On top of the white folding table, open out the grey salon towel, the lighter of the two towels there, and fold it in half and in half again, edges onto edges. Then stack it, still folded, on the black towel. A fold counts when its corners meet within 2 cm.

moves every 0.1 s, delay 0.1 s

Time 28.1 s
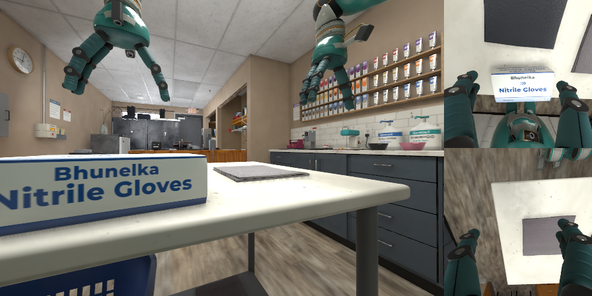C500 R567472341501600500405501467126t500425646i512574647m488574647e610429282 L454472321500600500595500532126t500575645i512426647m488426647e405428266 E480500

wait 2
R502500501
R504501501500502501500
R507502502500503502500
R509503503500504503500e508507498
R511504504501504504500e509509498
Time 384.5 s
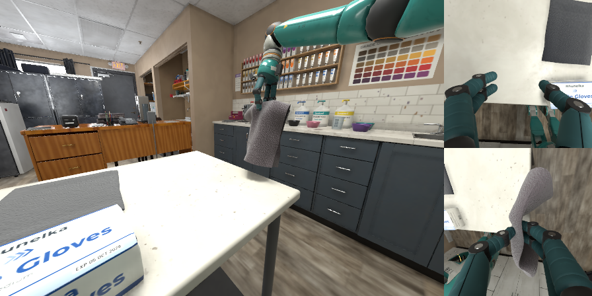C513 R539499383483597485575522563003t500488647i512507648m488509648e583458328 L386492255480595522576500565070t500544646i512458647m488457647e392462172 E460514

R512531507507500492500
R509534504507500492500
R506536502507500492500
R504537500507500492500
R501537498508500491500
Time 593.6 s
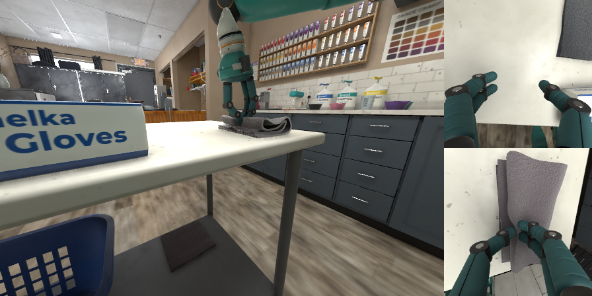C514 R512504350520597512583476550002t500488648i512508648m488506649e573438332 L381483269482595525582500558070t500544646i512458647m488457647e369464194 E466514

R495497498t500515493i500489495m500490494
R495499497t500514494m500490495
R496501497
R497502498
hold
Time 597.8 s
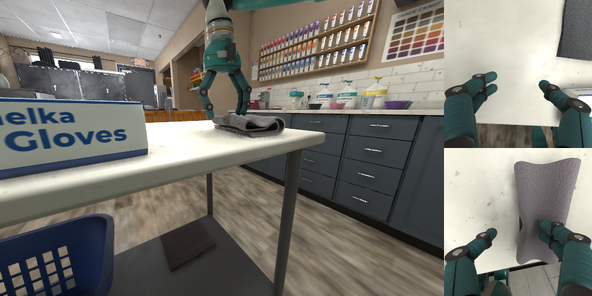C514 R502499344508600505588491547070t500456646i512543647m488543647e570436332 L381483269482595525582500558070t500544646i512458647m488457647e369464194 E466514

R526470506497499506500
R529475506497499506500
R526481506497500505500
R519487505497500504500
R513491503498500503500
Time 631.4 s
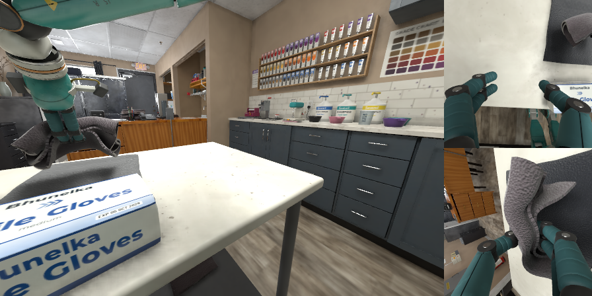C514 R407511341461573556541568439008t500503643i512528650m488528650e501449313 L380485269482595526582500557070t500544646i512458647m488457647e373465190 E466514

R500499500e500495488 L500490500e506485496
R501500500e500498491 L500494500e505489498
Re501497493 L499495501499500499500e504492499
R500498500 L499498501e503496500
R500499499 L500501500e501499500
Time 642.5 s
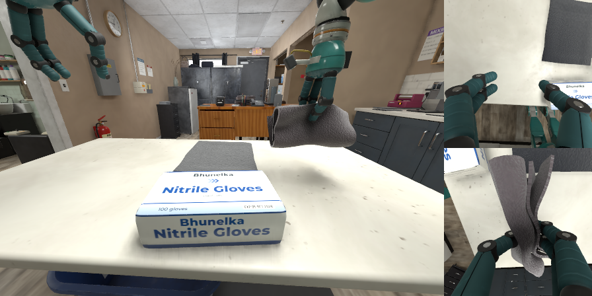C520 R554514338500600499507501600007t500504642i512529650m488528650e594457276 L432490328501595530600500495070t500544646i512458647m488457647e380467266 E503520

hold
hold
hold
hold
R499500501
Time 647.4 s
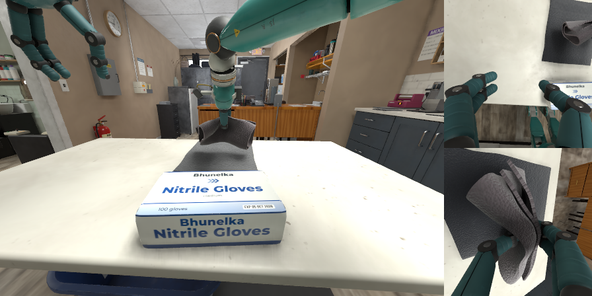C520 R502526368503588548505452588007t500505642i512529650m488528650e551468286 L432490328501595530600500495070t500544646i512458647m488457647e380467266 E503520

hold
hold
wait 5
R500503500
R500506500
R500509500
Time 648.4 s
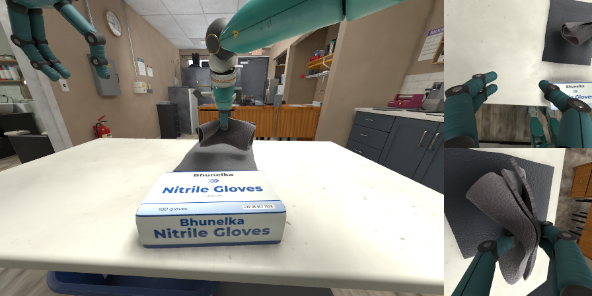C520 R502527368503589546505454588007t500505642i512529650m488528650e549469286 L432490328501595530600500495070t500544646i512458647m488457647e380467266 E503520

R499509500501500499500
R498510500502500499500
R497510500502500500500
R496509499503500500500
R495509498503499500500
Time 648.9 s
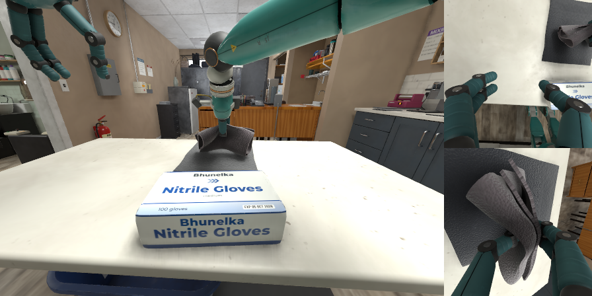C520 R501532368503587548505452587007t500505642i512529650m488528650e549472286 L432490328501595530600500495070t500544646i512458647m488457647e380467266 E503520

R495509497503499500500
R496508496504500500500
R496507495504500500500
R498507495504500500500
R499508494504500500500
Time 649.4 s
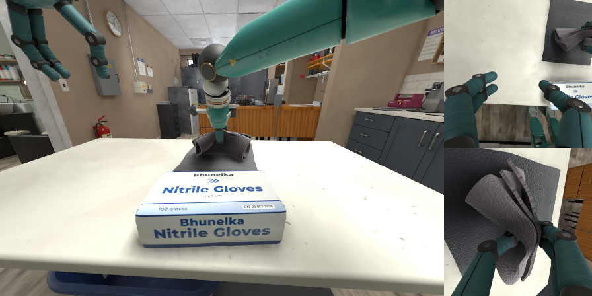C520 R498537366503584554504446584007t500505642i512529650m488528650e551473286 L432490328501595530600500495070t500544646i512458647m488457647e380467266 E503520

R499508493504500500500
R499507493504500500500
R499506495503500500500
R499504496502500500500
R499503498
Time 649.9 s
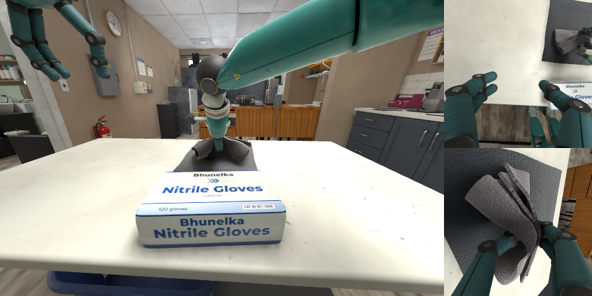C520 R498541363503580559504440580007t500505642i512529650m488528650e554474286 L432490328501595530600500495070t500544646i512458647m488457647e380467266 E503520

R500502499
hold
hold
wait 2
R500500500501500500500
R500500498
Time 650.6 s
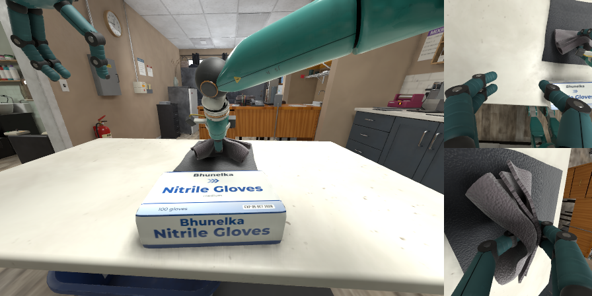C520 R498541362503580560504440580007t500505642i512529650m488528650e554475286 L432490328501595530600500495070t500544646i512458647m488457647e380467266 E503520

R499502496501500499500
R499503494502500499500
R499503492503500500500
R500504492
R500505492502500500500
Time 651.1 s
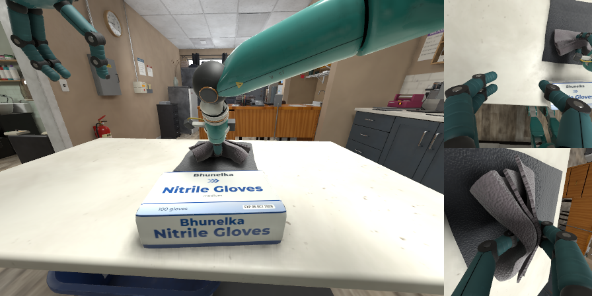C520 R498540361504578563504437578007t500505642i512529650m488528650e556473287 L432488330502595530600500495070t500544646i512458647m488457647e380465268 E503520

R499505493503500500500
R499506493
R499506494502500500500
R500504495
R500503496
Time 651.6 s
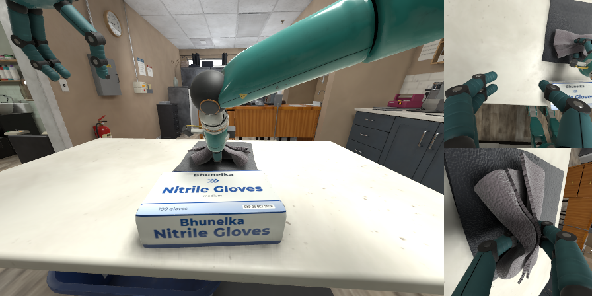C520 R497545356504575566504434575007t500505642i512530650m488528650e557476286 L432490328501595530600500495070t500544646i512458647m488457647e380467266 E503520

R500502498i500491498
R500502499
Rm500490498
hold
R500500500501500500500
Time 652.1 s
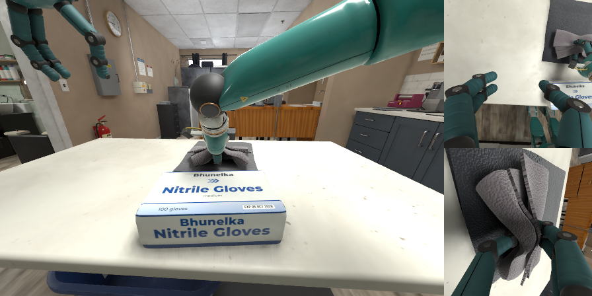C520 R497546355504575566504434575007t500505642i512530650m488529650e558476286 L432490328501595530600500495070t500544646i512458647m488457647e380467266 E503520

hold
hold
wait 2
R500502499
R500503499502500499500
R500504499503500499500
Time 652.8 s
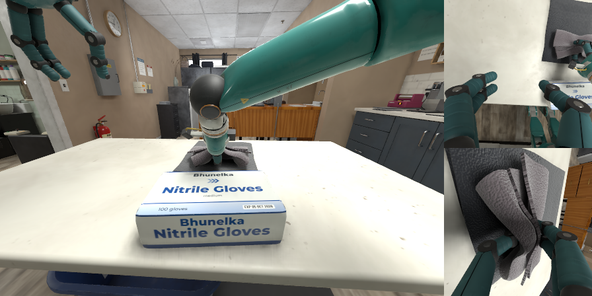C520 R497546355504574567504433574008t500505642i512530650m488529650e558476286 L432490328501595530600500495070t500544646i512458647m488457647e380467266 E503520

R500505499503500500500
R500505499503500500500m500490498
R500505499504499500500
R500506499504499500500
R500506499503500500500
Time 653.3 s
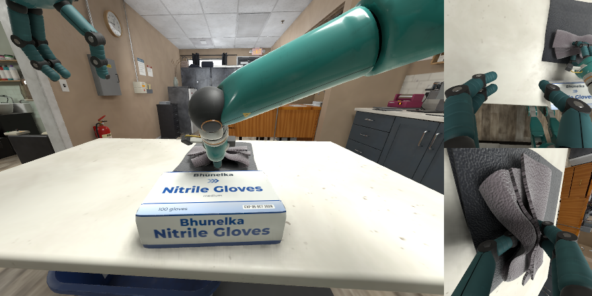C520 R497549354504569572503428569008t500505642i512530650m488529650e558478286 L432490328501595530600500495070t500544646i512458647m488457647e380467266 E503520

R500505500502500500500
R500504500502500500500
R500504500m500490498
R501503500501500500500i500491499
R501502501
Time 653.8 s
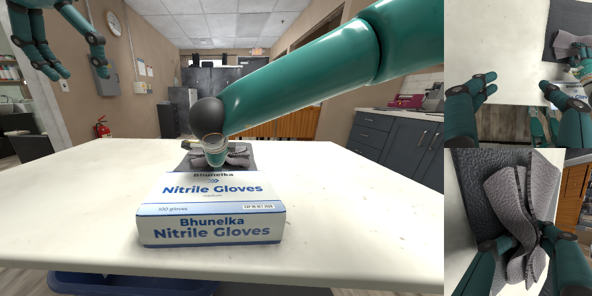C520 R497550354504566575503425566008t500505642i512531650m488529650e558480285 L432490328501595530600500495070t500544646i512458647m488457647e380467266 E503520

R500500501499500500500
hold
hold
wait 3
Ri500504499m500504499
R501501501i500510501m500510501
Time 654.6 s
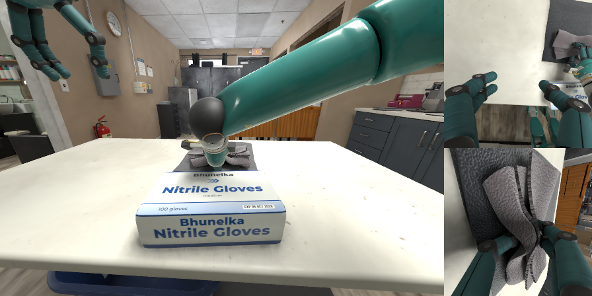C520 R497550354504566575503425566009t500505642i512531651m488529651e558480285 L432490328501595530600500495070t500544646i512458647m488457647e380467266 E503520

Ri500510501m500510501
Ri500510500m500510500
Ri500510500m500510500
Ri500510499m500510499
Ri500510499m500510499
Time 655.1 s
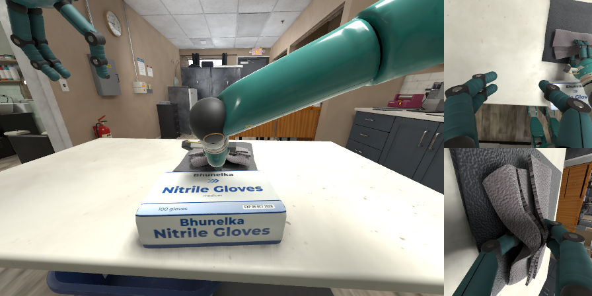C520 R498550354504567574503425567019t500510639i512547651m488546651e558480285 L432490328501595530600500495070t500544646i512458647m488457647e380467266 E503520

Ri500510499m500510499
Ri500510498m500510498
Ri500510498m500510498
Ri500510498m500510498
Ri500510497m500510497
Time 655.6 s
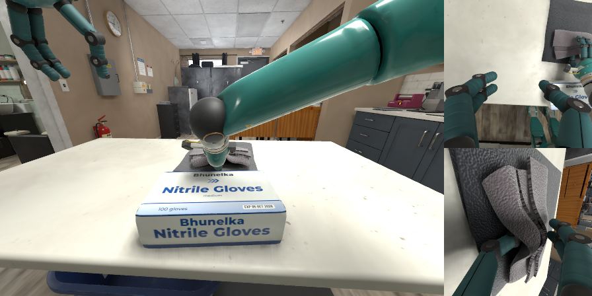C520 R498550354504567574503425567033t500511639i512562649m488560649e558480285 L432490328501595530600500495070t500544646i512458647m488457647e380467266 E503520

Ri500510497m500510497
Rt500492503i500504499m500503500
Ri500508497m500507498
Rt500492503i500507497m500506498
Rt500491503m500507498
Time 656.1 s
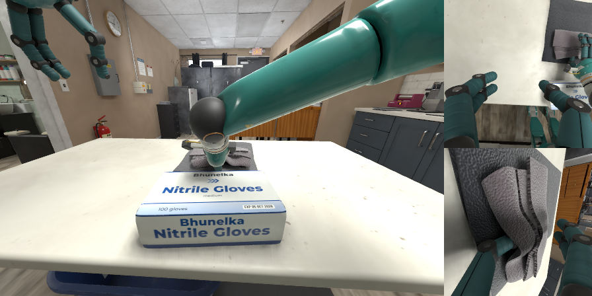C520 R498550354504567574503425567051t500504641i512573646m488571646e558480285 L432490328501595530600500495070t500544646i512458647m488457647e380467266 E503520

Rt500491503i500504499m500505498
Rt500491503m500504499
Rt500493502i500502500m500504499
Ri500503499
Ri500504499m500504499
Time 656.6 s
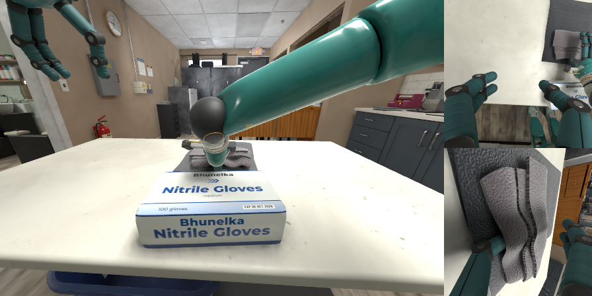C520 R498550354504567574503425567069t500494644i512580644m488580644e558480285 L432490328501595530600500495070t500544646i512458647m488457647e380467266 E503520

Ri500504498m500504498
Ri500503499m500504498
Rt500498501
hold
R500501500499500500500t500498500
R500500498497500500500t500498500
R499499495495500500500t500498500
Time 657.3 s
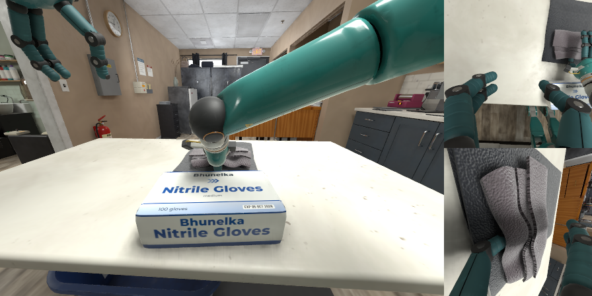C520 R498550354504567574503426567073t500495644i512585642m488584642e558480285 L432490328501595530600500495070t500544646i512458647m488457647e380467266 E503520

R499498493492500500500
R499497491489500501500t500499500
R500496491489500501500
R500496490489500501500
R500496490489500501500
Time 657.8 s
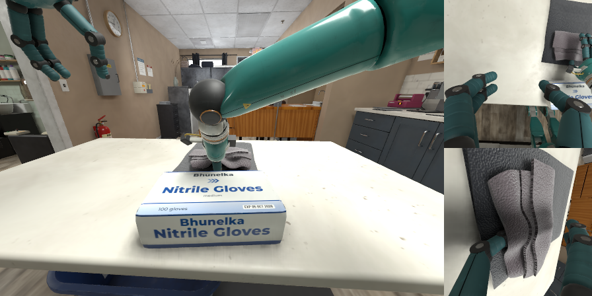C520 R497549350503578563504437578074t500494644i512585642m488585642e559477286 L432490328501595530600500495070t500544646i512458647m488457647e380467266 E503520

R499496490489500500500
R499495490490500500500
R499494491491500500500
R500491493493500501500
R500488495495500501500
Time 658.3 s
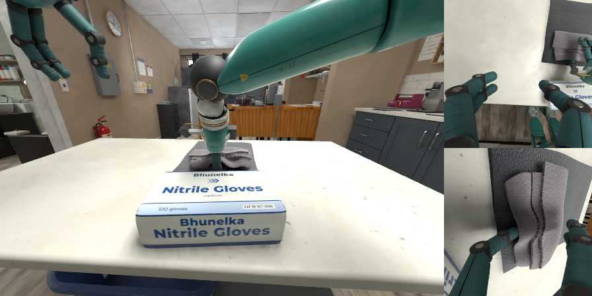C520 R497547344503588547504453588074t500494644i512585642m488585642e559474286 L432490328501595530600500495070t500544646i512458647m488457647e380467266 E503520

R500487496497500500500
R500486497497500500500
R500486498497500500500
R500486500497500500500
R500486502
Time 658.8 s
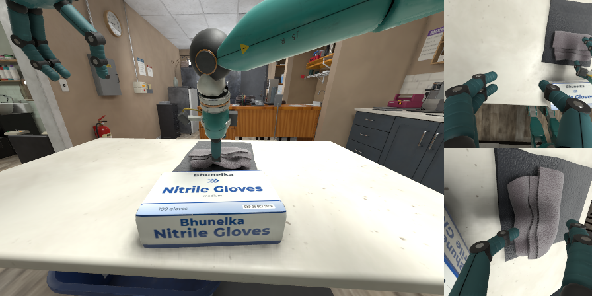C520 R497540342502591541505459591074t500494644i512585642m488585642e561470286 L432490328501595530600500495070t500544646i512458647m488457647e380467266 E503520

R500486503498500500500
R500486504498500500500
R500486504498500500500
R500486505498500500500
R500487504497500500500
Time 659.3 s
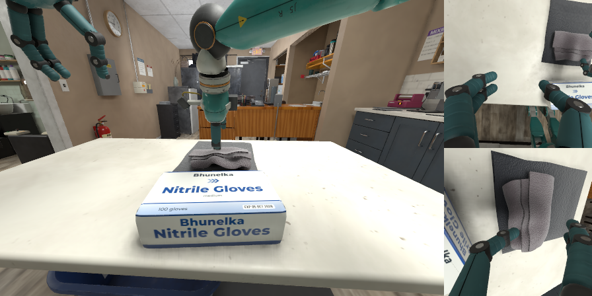C520 R497532343502593537505463593074t500494644i512585642m488585642e560466286 L432490328501595530600500495070t500544646i512458647m488457647e380467266 E503520

R500489503
R500491503499500500500
R501493503
R500495502499500500500
hold
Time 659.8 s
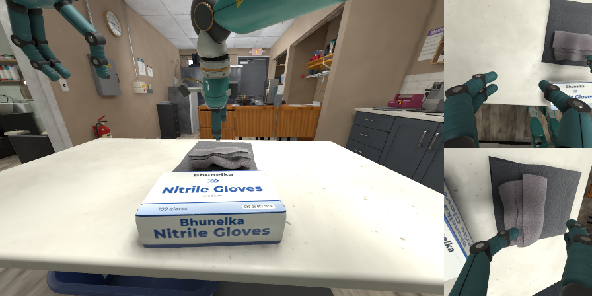C520 R497526345502594534505465594074t500494644i512585642m488585642e558463286 L432490328501595530600500495070t500544646i512458647m488457647e380467266 E503520

R500500500
hold
hold
R503500500t500485502i500485505m500485505 L503504502499496499500t500496500i500504500m500504500e501497501
R506500500t500472502i500477505m500477505 L507509504499491497500t500488500i500512500m500512500e503495503
R509500500501500500500m500480504 L511512506498487496500m500512500e506499506
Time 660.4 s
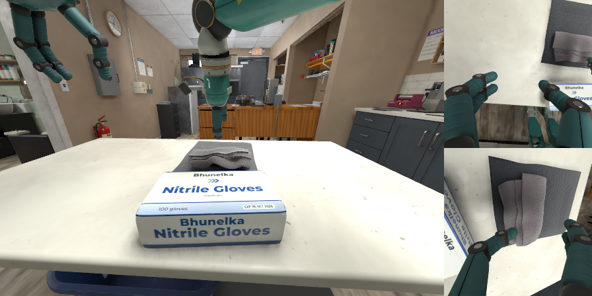C520 R498523347502594534505466594074t500491644i512582643m488582643e558461287 L432489330501595530600499497069t500544646i512458647m488458647e380464268 E503520

R510500499i500487500m500486501 L513514507497484495500t500488500i500512500m500512500
R511499500501500500500t500485500i500489500m500488500 L513515507498483495500t500499500i500501500m500501500
R511501500t500490500i500489500m500488500 L514516507498483495500t500494499i500505499m500504499
R512500500501501500500t500495500i500488500m500488500 L513515508497482495500t500496500i500504500m500504500
R511500499i500489500m500488500 L514515508497483495500t500495500i500506500m500505500
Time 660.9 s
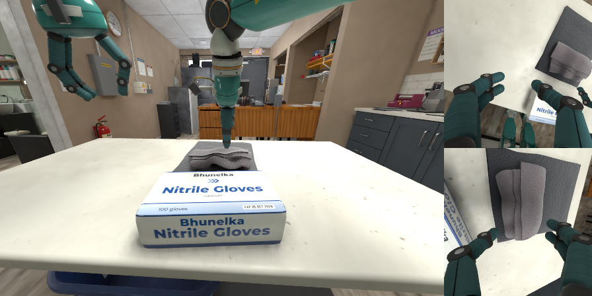C520 R504525345502593535505465593077t500459646i512553647m488553647e564463285 L440499332502597526595490530043t500530645i512471647m488470646e385469271 E503520

R511500499501500500500t500502500i500489500m500488500 L514515507498483495500t500496500m500505500
R511500500t500503500i500488500m500488500 L513515507498483495500t500495499i500504499
R511500500501500500500t500503500i500488500m500489500 L513515507498483494500t500488497i500508498m500508498
R511500500t500504500i500495500m500495500 L514516507498483494500t500499500i500501500m500501500
R511500500501500500500t500505500i500495500m500496500 L514516507497483495500t500503501
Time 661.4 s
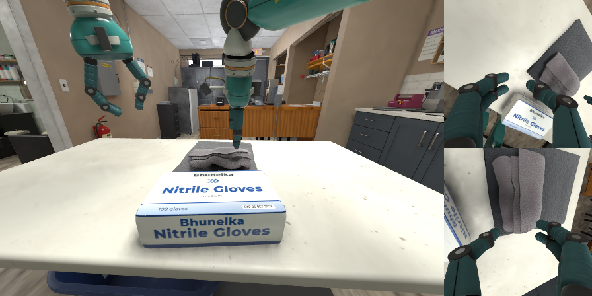C520 R510525345502593537505463593058t500461646i512536647m488536647e570462284 L447507336504597522579483559024t500520644i512479646m488478646e391473276 E503520

R511500499t500503500i500498500 L513515508497483495500
R511500499t500507498i500494499m500494499 L513515508498483495500i500498500
R511500500501500500500t500503500i500498500m500498500 L514516507498483495500
R511500500t500501500 L516517507498483495500i500499500
R512500499501500500500t500498500i500501500m500502500 L519518507498483495500
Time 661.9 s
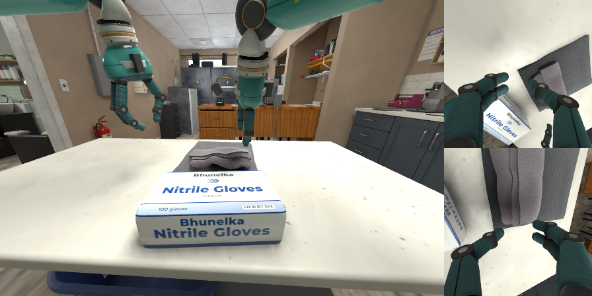C520 R516526345502592539505461592047t500468645i512532646m488532646e576462283 L455516340507598519554481582032t500525646i512476646m488476646e397479280 E503520

R513501499501500500500t500498500m500501500 L525521508499483497500
R513503500502500499500 L531525508500482499500
R513504500502500499500 L536527508500482500500
R513504499502500500500 L536527508500483500500
R512503499502500500500 L532524507501485500500
